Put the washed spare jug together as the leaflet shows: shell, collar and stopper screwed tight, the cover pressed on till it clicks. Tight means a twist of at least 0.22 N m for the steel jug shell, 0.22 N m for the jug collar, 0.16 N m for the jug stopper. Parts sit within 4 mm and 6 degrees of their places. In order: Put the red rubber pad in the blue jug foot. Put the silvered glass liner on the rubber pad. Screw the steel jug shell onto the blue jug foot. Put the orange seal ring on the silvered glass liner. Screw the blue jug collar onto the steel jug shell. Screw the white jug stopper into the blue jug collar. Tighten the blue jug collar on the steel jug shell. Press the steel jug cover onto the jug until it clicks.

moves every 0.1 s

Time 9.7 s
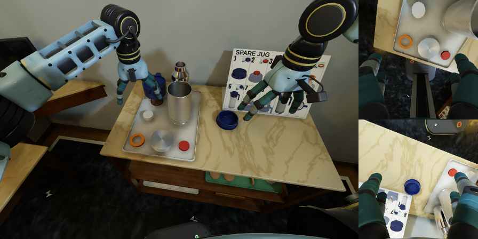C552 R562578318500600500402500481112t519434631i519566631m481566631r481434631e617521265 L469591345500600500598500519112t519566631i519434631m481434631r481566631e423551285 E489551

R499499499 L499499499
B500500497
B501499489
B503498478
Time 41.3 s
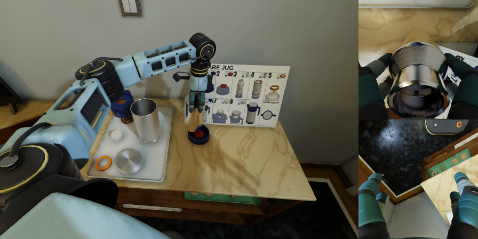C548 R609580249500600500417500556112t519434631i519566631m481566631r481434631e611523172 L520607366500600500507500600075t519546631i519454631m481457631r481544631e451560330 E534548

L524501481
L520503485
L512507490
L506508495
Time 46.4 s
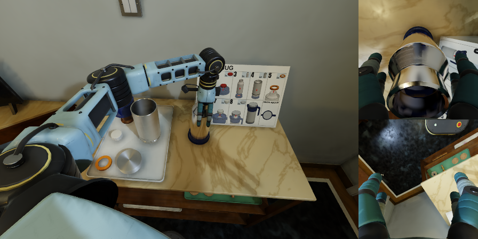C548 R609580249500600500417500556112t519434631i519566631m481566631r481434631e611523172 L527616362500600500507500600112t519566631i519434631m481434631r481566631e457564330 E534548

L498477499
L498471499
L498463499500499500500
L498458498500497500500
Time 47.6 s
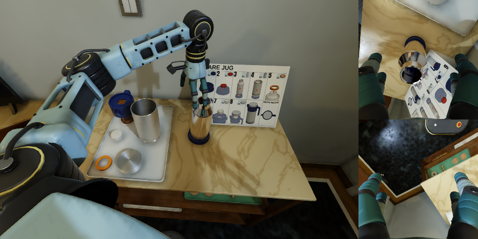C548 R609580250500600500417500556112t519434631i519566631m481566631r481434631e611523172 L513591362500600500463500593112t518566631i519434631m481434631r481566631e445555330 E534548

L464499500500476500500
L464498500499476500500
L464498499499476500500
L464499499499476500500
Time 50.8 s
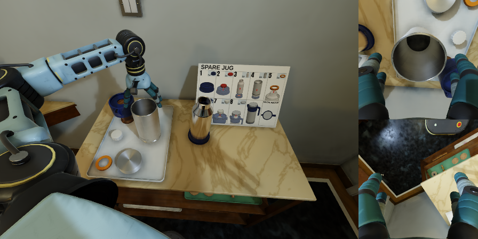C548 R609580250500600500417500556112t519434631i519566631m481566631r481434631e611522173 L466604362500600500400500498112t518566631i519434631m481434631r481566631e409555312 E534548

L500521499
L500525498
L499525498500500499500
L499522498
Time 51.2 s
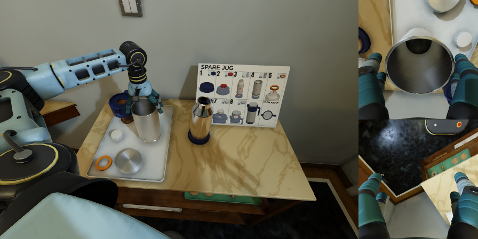C548 R609580250500600500417500556112t519434631i519566631m481566631r481434631e611522173 L466612362500600500400500499112t518566631i519434631m481434631r481566631e409556312 E534548

L499516499
L499510499
hold
Lt500499500r500499500
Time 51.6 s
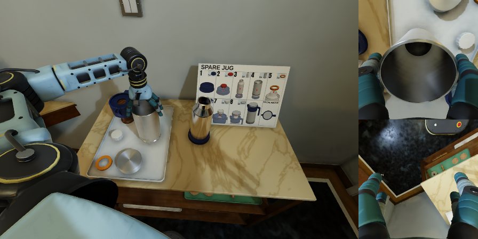C548 R609580250500600500417500556112t519434631i519566631m481566631r481434631e611522173 L466616362500600500400500498112t518567631i519434631m481434631r481567631e409557312 E534548

hold
Lt501498500m500500501
hold
Li500505499m500501500
Lm500501500
Lt499500500
Li500505500
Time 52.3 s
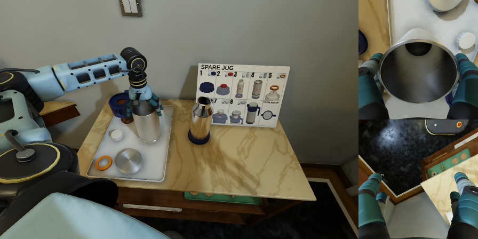C548 R609580250500600500417500556112t519434631i519566631m481566631r481434631e611522173 L466616362500600500400500498110t518566630i519440631m481434631r481567631e409557312 E534548

Li500506500
Li500506500
Lt500488504i500515503m500517505r500483505
Lt500476505i500530503m500534506r500465506
Lt500467504i500544499m500548503r500451503
Li500544498
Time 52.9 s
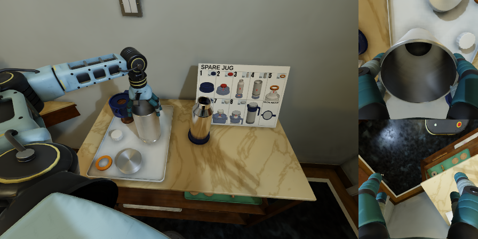C548 R609580250500600500417500556112t519434631i519566631m481566631r481434631e611522173 L466616362500600500400500498099t519559632i519444631m481439632r481560633e409557312 E534548

Lt500473503i500545498
Lr500458502
Lr500459502
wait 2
L500494499
L501488499
L501483499
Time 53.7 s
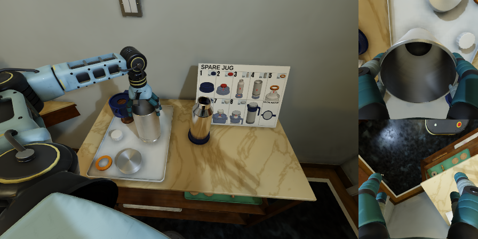C548 R609580250500600500417500556112t519434631i519566631m481566631r481434631e611522172 L466615362500600500400500498098t520558632i519444631m481439632r481558633e409556311 E534548

L501482499
L500487498
L500492499
hold
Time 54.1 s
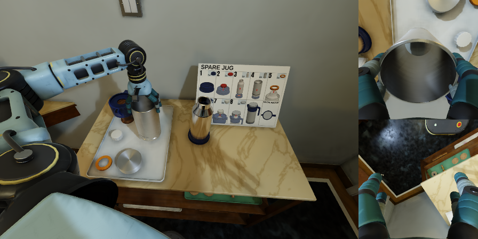C548 R609580250500600500417500556112t519434631i519566631m481566631r481434631e611522173 L466610362501600500400501498098t520558632i519444631m481439632r481558633e409556312 E534548

hold
hold
hold
R500498498 L500497498
R500492499e500492501 L500491498e501491501
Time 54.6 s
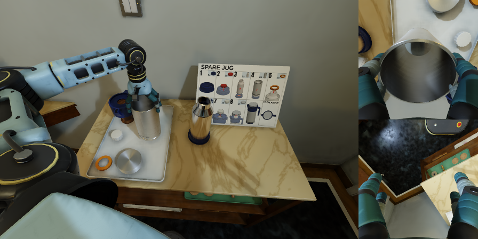C548 R609580250500600500417500556112t519434631i519566631m481566631r481434631e611522172 L466610362500600500400500499098t520558632i519444631m481439632r481558633e409556312 E534548

R500484499e500483501 L500483499e501482501
R500475499e500475501 L500474499e501475501
R499468498e499471501 L499467499e501472501
R499468498e499471501 L500467498t498475503i501546498m501544502r501459502e501473501
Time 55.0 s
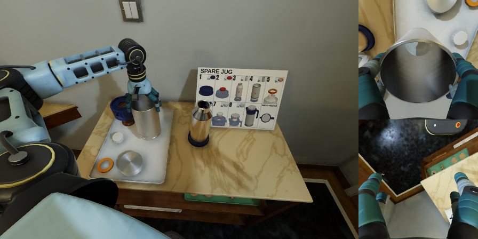C548 R609579250500600500417500556112t519434631i519566631m481566631r481434631e611522172 L466609362500600500400500498098t520558632i519444631m481439632r481558633e409555312 E534548

R500470498e499472501 L500469498e501473501
R500474499e500473501 L500473498i501546498m501544502r501459502e501475501
R500474499e500473501 L500473499i501546498m501544502r501460502e501474501
R500474499e500473501 L500473499i501546498m501544502r501460502e501474501
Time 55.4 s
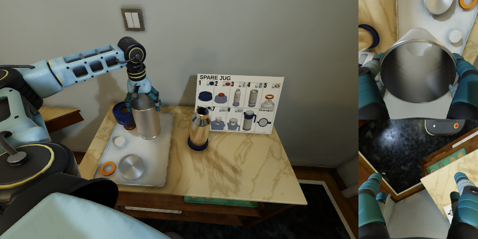C548 R609578250500600500417500556112t519434631i519566631m481566631r481434631e611522172 L466608362500600500400500498098t519558632i519444631m481440632r481559633e409555312 E534548

R500474498e500474501 L500473499i501546498m501544502r501460502e501474501
R500478498e501475501 L499477499i501546498m501544502r501460502e501475501
R500485498e502480501 L499484499i501546498m501544502r501460502e501480501
Li501546498m501544502r501460502
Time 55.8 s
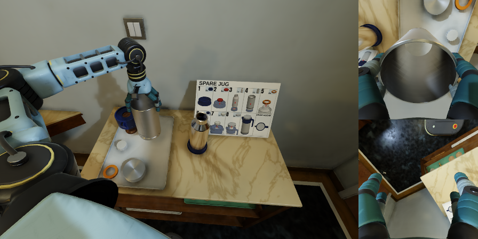C548 R609579250500600500417500556112t519434631i519566631m481566631r481434631e611522172 L466609362501600500400501498098t519558632i519444631m481440632r481559633e409555312 E534548

Li501546498m501544502r501460502
Li501546498m501544502r501460502
Li501547498m501543502r501460502
Li501547498m501543502r501460502
Li501547497m501543502r501460502
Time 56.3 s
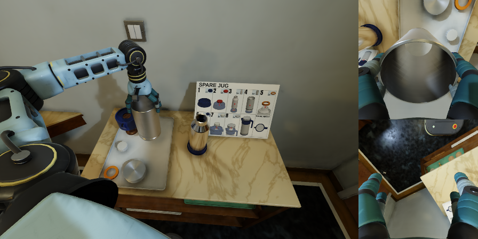C548 R609580250500600500417500556112t519434631i519566631m481566631r481434631e611523172 L466610362500600500400500498098t519558632i519444631m481440632r481558633e409556312 E534548

L500497498i501547497m501543502r501460502
L500492498i501547497m501543502r501460502
L500485498i501547497m501543502r501460502
L500477498i501547497m501543502r501460502
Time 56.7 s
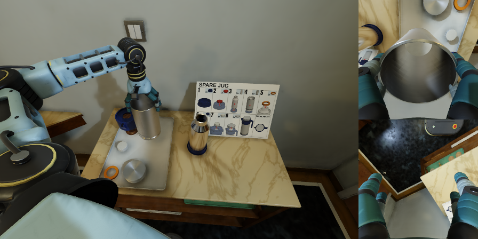C548 R609580250500600500417500556112t519434631i519566631m481566631r481434631e611523172 L466608362501600500400501498098t519558632i519444631m481440632r481558633e409555311 E534548

L500469498i501547497m501543502r501460502
L500461499i501547497m501543502r502460502
L500455500i501547497m502543502r502460502
L501452500i501547497m502543502r502460502
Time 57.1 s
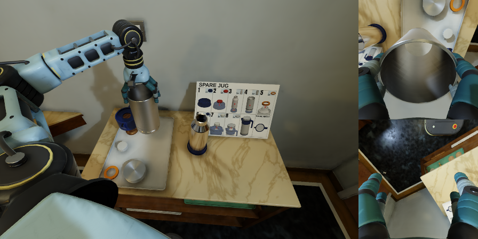C548 R609580250500600500417500556112t519434631i519566631m481566631r481434631e611523172 L466595362501600500400501498098t519558632i519444631m481440632r481558633e409554312 E534548

L503451499i501547497m502543502r502460502
L511453499i501547497m502543502r502460502
L521459498i501547497m502543502r502460502
Re500500501 L533472498i501547497m502543502r502460502e529495521
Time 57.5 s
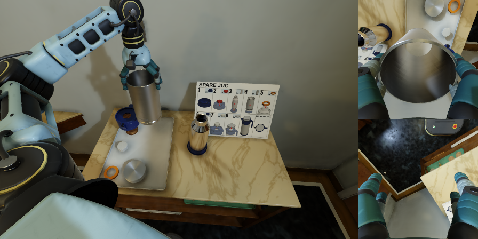C548 R610580250500600500417500556112t519434631i519566631m481566631r481434631e612523172 L471580362501600500400501498098t519558632i519444631m481440632r481558633e414553316 E534548

R500500499 L543484498i501547497m502543502r502460502
L548493499i501547497m502543502r502460502
L549496499i501547497m502543502r502461502e536495519
L549498498i502548497m502543502r502461502e535489516
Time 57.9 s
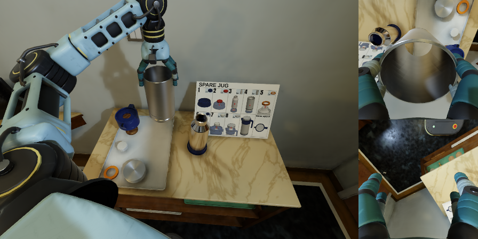C548 R609580250500600500417500556112t519434631i519566631m481566631r481434631e611522172 L486578362500600500400500498098t519558632i519444631m481440632r481558633e425551323 E534548

L549498497i502548497m502543502r502461502e535486514
L549498496i502548497m502543502r502461502e537489513
L550498496t499475503i502548497m502543502r502461502e538489511
L550499496i502548497m502543502r502461502e540487509
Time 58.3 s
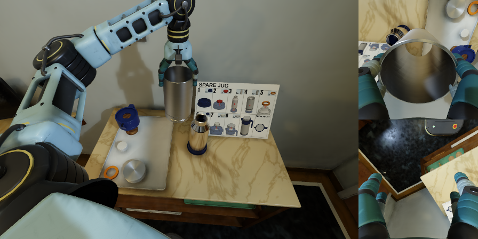C548 R609580250500600500417500556112t519434631i519566631m481566631r481434631e611523172 L503578362500600500400500498098t519558632i519444631m481440632r481559633e437548328 E534548

L550499496i502548497m502543502r502461502
L549500497i502548497m502543502r502461502
L547503497i502548497m502543502r502461502
L541513498i502548497m502543502r502461502
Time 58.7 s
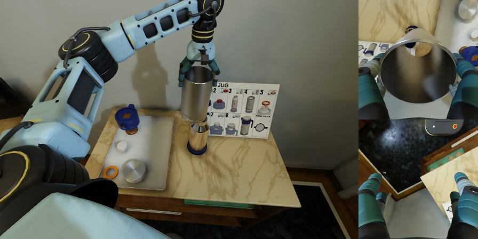C548 R609580249500600500417500556112t519434631i519566631m481566631r481434631e611522172 L520578361500600500400500498098t519558632i519444631m481440632r481558632e451544330 E534548

L532524498i502548497m502543502r502461502
L519531499i502548497m502543502r502461502
L507532500i502548497m502542502r502461502
L500527500i502548497m502542502r502461502
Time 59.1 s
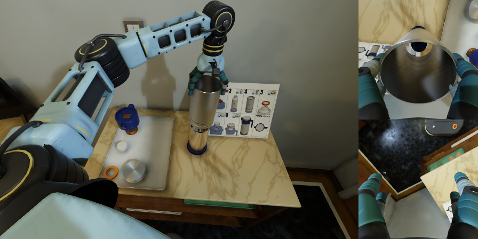C548 R609580249500600500417500556112t519434631i519566631m481566631r481434631e611523172 L526588361500600500400500498098t519558632i519444631m481440632r481558632e457547331 E534548

L498520500i502548497m502542502r502461502
L498511499i502548497m502542502r502461502
Li502548497m502542502r502461502
Li502548497m502542502r502461502
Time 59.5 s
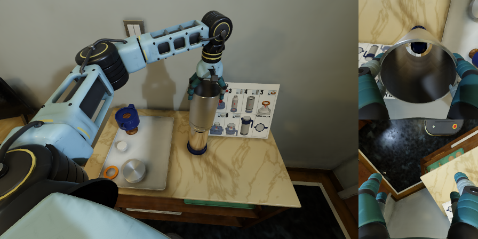C548 R609580249500600500417500556112t519434631i519566631m481566631r481434631e611523172 L526592361500600500400500499098t519558632i519444631m481440632r481558632e457549331 E534548

Li502548497m502542502r502461502
L499499499i502548497m502542502r502461502
Li502548497m502542502r502461502
Li502548497m502542502r502461502
Li502548497m502542502r502461502
L498499499i502548497m502542502r502461502
Li502548497m502542502r502461502
Li502548497m502542502r502461502
Li502548497m502542502r502461502
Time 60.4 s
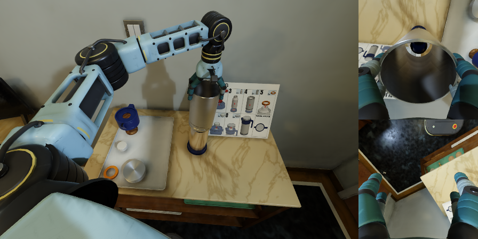C548 R609580249500600500417500556112t519434631i519566631m481566631r481434631e611523172 L526592361500600500400500498098t519558632i519445631m481440632r481559632e457549331 E534548

Li502548497m502542502r502461502
Li502549497m502542502r502461502
Li502549497m502542502r502461502
L499501498i502549497m502542502r502461503
L499504498i502549497m502542502r502461503
L499509498i502549497m502542502r502461503
L499514498i502549497m502542502r502461503
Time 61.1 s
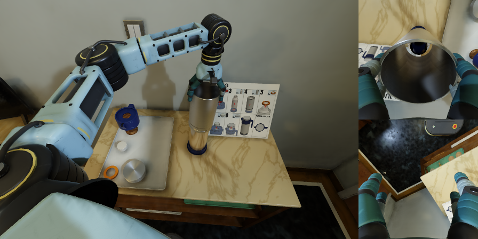C548 R609580249500600500417500556112t519434631i519566631m481566631r481434631e611523172 L526594361500600500400500498098t519558632i519445631m481440632r481559632e456550331 E534548

L499519498i502549497m502542502r502461503
L499523498i502549497m502542502r502461503
L498526498i502549497m502542502r502461503
L499528499i502549497m502542502r502461503
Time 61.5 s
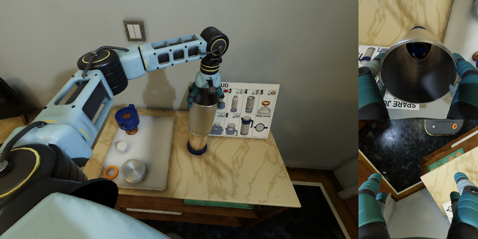C548 R609580249500600500417500556112t519434631i519566631m481566631r481434631e611523172 L526602361500600500400500498098t519558632i519445631m481440632r481559632e456553331 E534548

L499528499i502549497m502542502r502461503
L499528499i502549497m502541502r502461503
L499528498i502549497m502541502r502461503
L499528498i502549497m502541502r502461503
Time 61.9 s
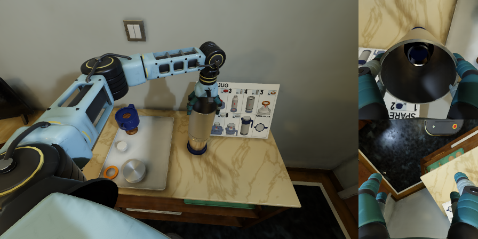C548 R609580249500600500417500556112t519434631i519566631m481566631r481434631e611523172 L526612361500600500400500498098t519558632i519445631m481441632r481559632e455557331 E534548

L499528499i502549497m502541502r502461503
L499528499i502549497m502541502r502461503
L499528499i502549497m502541502r502461503
L500529498i502549497m502541502r502461503
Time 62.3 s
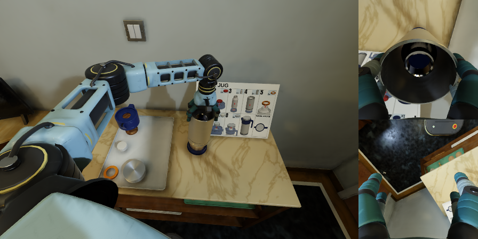C548 R609580249500600500417500556112t519434631i519566631m481566631r481434631e611523172 L526622361500600500400500498098t519558632i519445631m481441632r481559632e456561331 E534548

L500527498i502549496m502541502r502461502
L500524499i502549496m502541502r502461502
L499518499i502549496m502541502r502461502
L499513500i502549497m502541502r502461503
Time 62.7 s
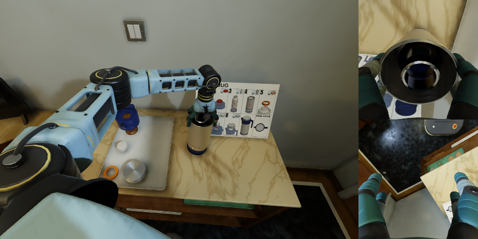C548 R609580249500600500417500556112t519434631i519566631m481566631r481434631e611523172 L526631361500600500400500498098t519558632i519445631m481441632r481559632e457565330 E534548

L499508500i502549497m502541502r502461503
Li502549497m502541502r502461503
Li502549497m502541502r502461503
Li502549497m502541502r502461503
Li502549497m502541502r502461503
Li502549497m502541502r502461503
Li502549497m502541502r502461503
Li502549497m502541502r502461503
L498499499i502549497m502541502r502461503
L498500499i502549497m502541502r502461503
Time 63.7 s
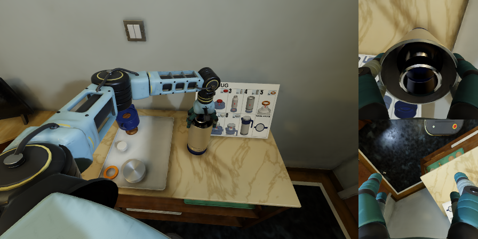C548 R609580249500600500417500556112t519434631i519566631m481566631r481434631e611523172 L526632361500600500400500498098t519558632i519445631m481441632r481559632e457566330 E534548

L497501499i502549497m502541502r502461503
L498502499i502549497m502541502r502461503
L498502499i502549497m502541502r503461503
L498503499i502549497m503541502r503461503
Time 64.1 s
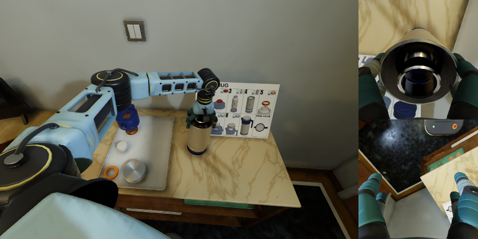C548 R609580249500600500417500556112t519434631i519566631m481566631r481434631e611523172 L526633361500600500400500498098t519558632i519445631m481441632r481559632e457566330 E534548

L498503498t498475503i502550496m503541502r503461503
L498503499i502550496m503541502r503461503
L499502499i502550497m503540502r503461503
Li502550497m503540502r503461503
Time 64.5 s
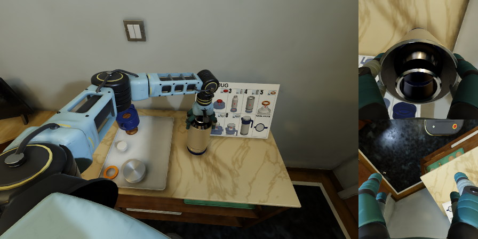C548 R609580249500600500417500556112t519434631i519566631m481566631r481434631e611523172 L526635361500600500400500498098t518559632i519445631m481441632r481559632e457567330 E534548

L499501499i502550496m503540502r503461502
Li502550496m502540502r503461503
Li502550496m502540502r502461503
Li502550496m502540502r502461503
Li502550496m502540502r502461503
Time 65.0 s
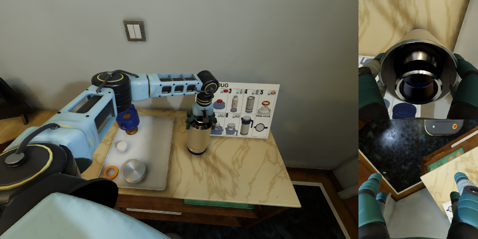C548 R609580249500600500417500556112t519434631i519566631m481566631r481434631e611523172 L526635361500600500400500498098t518559632i519445632m481441632r481559632e457567330 E534548

Li502550496m502540502r502461503
Li502550496m502540502r502461503
L499500499i502550496m502540502r502461503
L499502500i502550496m502540502r502461503
L499503500i502550496m502540502r502461503
L499504500i502550496m502540502r502461503
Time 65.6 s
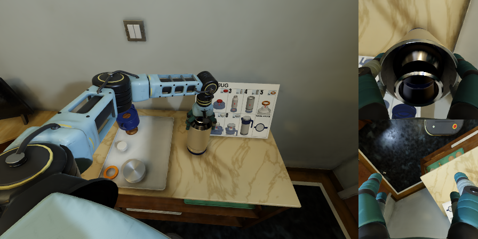C548 R609580249500600500417500556112t519434631i519566631m481566631r481434631e611523172 L526636361500600500400500498098t518559632i519445632m481441632r481559632e457567330 E534548

L500503499i502550496m502540502r502461503
Li502550496m502540502r502461503
Li502550496m502540502r502461503
L499499499i502550496m502540502r502461503
Li502550496m502540502r502461503
Li502550496m502540502r502461503
Li502550496m502540502r502461503
L499500499i502550496m502540502r502461503
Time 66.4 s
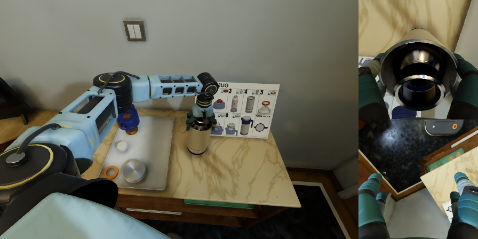C548 R609580249500600500417500556112t519434631i519566631m481566631r481434631e611523172 L526637361500600500400500498098t518559632i519445632m481441632r481559632e457568329 E534548

L500501499i502550496m502540502r502461503
L500502499i502550496m502540502r502461503
Li502550496m502540502r502461503
L499501499i502550496m502539502r502461503
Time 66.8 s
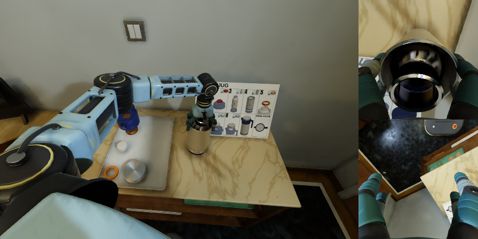C548 R609580249500600500417500556112t519434631i519566631m481566631r481434631e611523172 L526638361500600500400500499098t518559632i519445632m481441632r481559632e458568329 E534548

Li502550496m502539502r502461503
Li502550496m502539502r502461503
Li502550496m502539502r502461503
Li502550496m502539502r502461503
Li502550496m502539502r502461503
L499501499500504500500i502550496m502539502r502461503
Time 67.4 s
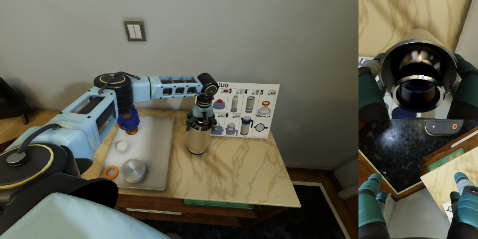C548 R609580250500600500417500556112t519434631i519566631m481566631r481434631e611523172 L526638361501600500400501499098t518559632i519445632m481441632r481559632e458568330 E534548

L499501499500510500500t499475504i502550496m502539502r502461503
L499501499500520500500i502550496m502539502r502461503
L499501499501529500500i502550496m502539502r502461503
L500501499501536500500i502550496m502539502r502461503e503496501
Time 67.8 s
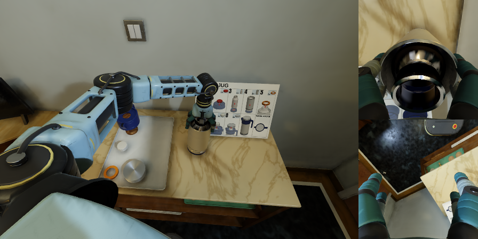C548 R609580250500600500417500556112t519434631i519566631m481566631r481434631e611523172 L526638361501600500402501522098t518559632i519445632m481441632r481559632e458568329 E534548

L499501498501539501500i502550496m502539502r502461503
L499501498500540501500i502550496m502539502r502461503
L499501498500540500500i502550496m502539502r502461503
L499502499500540500500i502550496m502539502r502461503
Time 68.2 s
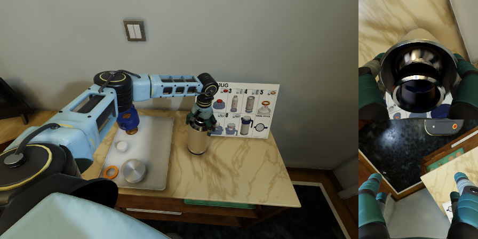C548 R609580250500600500417500556112t519434631i519566631m481566631r481434631e611523172 L526638361500600499423501563098t518559632i519445632m481441632r481559632e458567330 E534548

L499502499501540500500i502550496m502538502r502461503
L499502499501540500500i502550496m502538502r502461503
L499502499501540500500i502550496m502538502r502461503
L499502499500540500500i502551496m502538502r502461503
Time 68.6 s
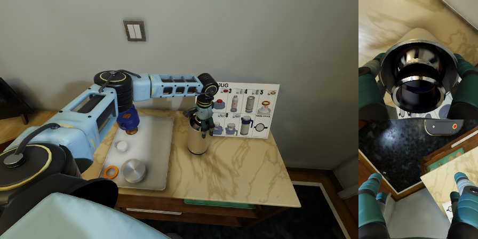C548 R609579250500600500417500556112t519434631i519566631m481566631r481434631e611523172 L526638361500600500459500591098t518559632i519445632m481441632r481559632e458566330 E534548

L499502499500540500500i501551496m502538502r502461503
L499501499500540500500i501551496m502538502r502461503
L499502499501540500500i501550496m502538502r502461503
L499502499501540499500i501551496m502538502r502461503
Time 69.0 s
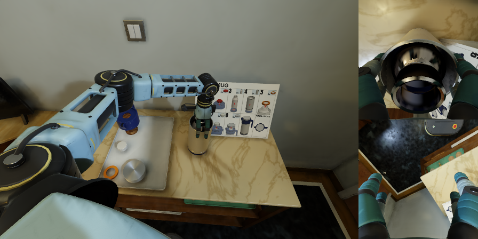C548 R609580250500600500417500556112t519434631i519566631m481566631r481434631e611523172 L527638361500600499505501600098t518559632i519445632m481441632r481559632e459566330 E534548

L498502500501540499500i501551496m502538502r502461503
L498502500500535499500i501551496m502538503r502461503
L498502500500529500500i501551496m502538503r502461503
L498502500501520500500i501551496m501538503r501461503
